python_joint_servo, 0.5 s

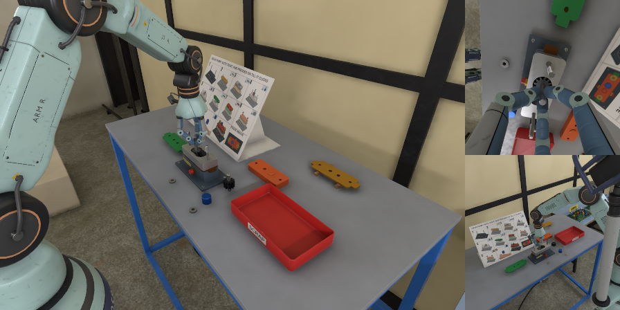R joints -34 27 93 -4 55 43, 436 289 116, 0 0 -100, 99 -13 0, 5, tips 0 -10 147, 9 5 146, -9 5 147. Torso joints 307. Base. Camera 185 -496 568, 37 76 -53, 89 -46 -4
arm.servo_j([-0.588, 0.476, 1.631, -0.068, 0.955, 0.758])
arm.gripper.move(0.005)
arm.move_thumb(0.000, -0.010, 0.147)
arm.move_index(0.009, 0.005, 0.146)
arm.move_middle(-0.009, 0.005, 0.147)
torso.move(0.307)
base.move(0.000, 0.000, 0.000)

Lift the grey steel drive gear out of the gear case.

arm.servo_j([-0.590, 0.450, 1.610, -0.066, 1.000, 0.756])
arm.gripper.move(0.000)
arm.move_thumb(0.000, -0.001, 0.141)
arm.move_index(-0.002, -0.001, 0.139)
arm.move_middle(0.003, -0.002, 0.140)
